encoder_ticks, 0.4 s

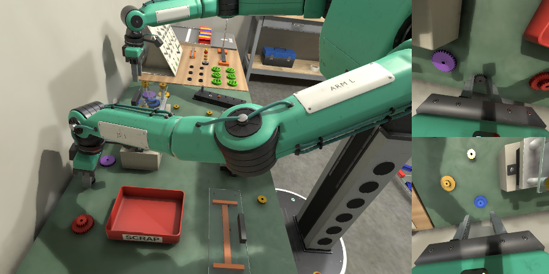R joints 80 24 -89 55 84 -81 31, 767 -224 135, 1 0 -100, 0 100 0, 46. L joints 65 16 -75 43 61 -67 34, 804 211 14, 20 2 -98, -11 99 0, 28. Torso joints 711. Base. Camera 519 657 552, -5 -79 -62, -99 -2 10
2953,2323,1030,2673,3004,1128,2400,46,2785,2235,1196,2534,2744,1285,2434,28,711,0,0,2048

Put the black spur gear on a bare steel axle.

2953,2324,1030,2674,3004,1128,2401,46,2789,2241,1197,2548,2743,1274,2440,18,711,0,0,2048
